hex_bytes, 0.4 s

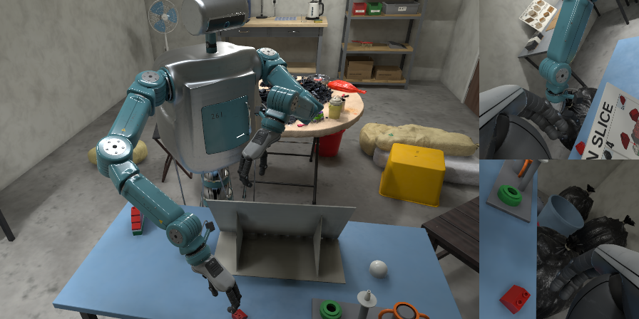R -67 768 562, 1 100 1, 74 0 -67, 47, tips 15 16 125, 24 78 125, 6 78 125. L 25 521 769, 0 100 0, 66 0 75, 48, tips 15 -15 124, 24 -78 126, 6 -78 125. Base. Camera 859, -2 52 86, 100 3 0

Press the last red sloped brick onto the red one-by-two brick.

97C9789118117FA87C8238008008008008008008008008008008008008008008007FE800800800800800800800800800800800800
